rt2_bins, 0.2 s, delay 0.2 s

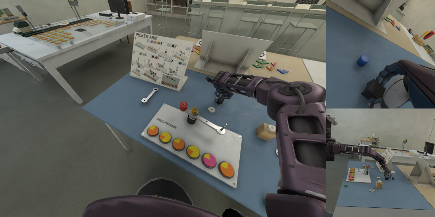R 652 -240 30, 0 0 -100, 59 -81 0, 35, tips 13 15 104, 20 63 105, 5 63 105, -8 34 55, -18 33 50. Base. Camera 127 12 511, 62 12 -78, 19 -98 0

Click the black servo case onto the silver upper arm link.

0 128 128 128 128 128 128 188 128 130 128 128 125 128 128 125 128 128 128 128 128 128 128 128 128 128
